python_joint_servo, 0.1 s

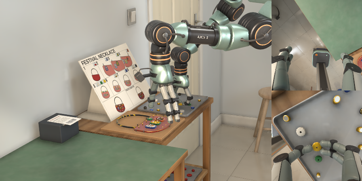R joints -32 38 90 38 -57 73, 216 -455 20, 0 0 -100, 29 -96 0, 17, tips 0 -18 129, 12 16 130, -12 16 131. L joints 41 -11 58 -9 -99 96, 614 134 243, 0 0 -100, 0 -100 0, 126, tips 0 75 145, 12 -74 147, -12 -74 147. Torso joints 945. Base. Camera 1195 1283 699, -38 -88 -29, -91 41 -4
right.servo_j([-0.562, 0.658, 1.566, 0.657, -1.001, 1.273])
right.gripper.move(0.017)
right.move_thumb(0.000, -0.018, 0.129)
right.move_index(0.012, 0.016, 0.130)
right.move_middle(-0.012, 0.016, 0.131)
left.servo_j([0.715, -0.201, 1.010, -0.153, -1.734, 1.678])
left.gripper.move(0.126)
left.move_thumb(0.000, 0.075, 0.145)
left.move_index(0.012, -0.074, 0.147)
left.move_middle(-0.012, -0.074, 0.147)
torso.move(0.945)
base.move(0.000, 0.000, 0.000)

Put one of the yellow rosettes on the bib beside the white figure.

right.servo_j([-0.581, 0.691, 1.622, 0.667, -1.025, 1.313])
right.gripper.move(0.014)
right.move_thumb(0.000, -0.016, 0.128)
right.move_index(0.012, 0.015, 0.130)
right.move_middle(-0.012, 0.015, 0.131)
